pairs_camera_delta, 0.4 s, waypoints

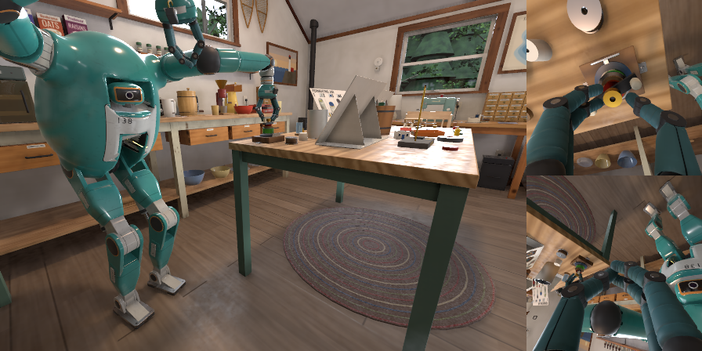R -196 -311 593, 5 65 76, -98 18 -9, 0, tips 0 -4 144, 12 3 146, -12 3 146. L 22 -273 1043, 3 95 30, -90 16 -41, 31, tips 0 25 145, 12 -23 146, -12 -23 146. Base. Camera 936, -2 -96 -29

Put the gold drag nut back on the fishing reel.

R: position x=+0 y=+0 z=+0 thumb thumb_x=+0 thumb_y=+6 thumb_z=-3 index index_x=+0 index_y=-4 index_z=-2 middle middle_x=+0 middle_y=-6 middle_z=-3 | L: position x=+0 y=+0 z=+0 rotation rx=-1.3 ry=-46.1 rz=-14.4 thumb thumb_x=+0 thumb_y=+0 thumb_z=+0 index index_x=+0 index_y=+1 index_z=+0 middle middle_x=+0 middle_y=+0 middle_z=+0 | base forward=+0 left=+0 turn_left=+0.0
